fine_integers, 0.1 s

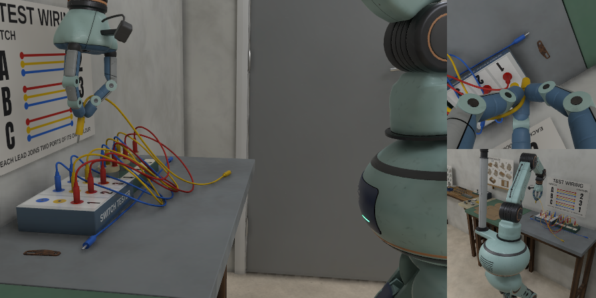R 540 202 213, 4 15 -99, 87 48 11, 0, tips 0 -6 146, 10 6 146, -5 2 145. Base. Camera 224 885 308, 13 -97 -22, -99 -14 0
53973,20192,21277,-15595,-26737,-2289,0,0,-571,14578,1038,646,14571,-483,225,14497,0,0,0

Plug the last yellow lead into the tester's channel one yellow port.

58844,17699,17866,-15885,-27315,-944,0,0,478,13987,-350,-180,13769,775,-441,13630,14,0,1
